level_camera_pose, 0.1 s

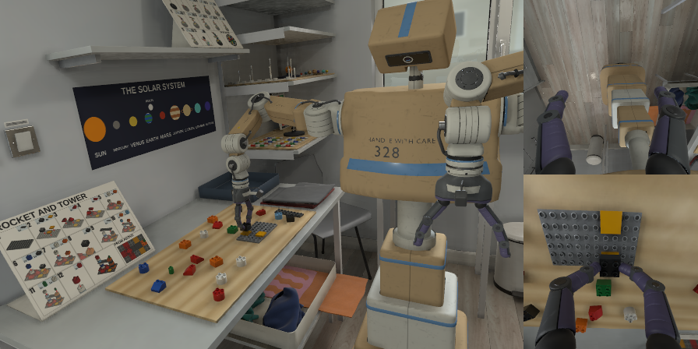R -115 533 1234, 0 100 0, -46 0 -89, 26, tips 0 -23 147, 0 19 148. L 353 358 630, 0 100 0, -88 0 48, 126, tips 0 75 146, 0 -74 147. Base. Camera 591, -3 27 96, 100 10 0
R471633558500600500454500411026t500500500i500500500 L588589407500600500412500548126t500500500i500500500 B500500500

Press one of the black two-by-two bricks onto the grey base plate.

R477633555500600500454500411010t500516495i500477491
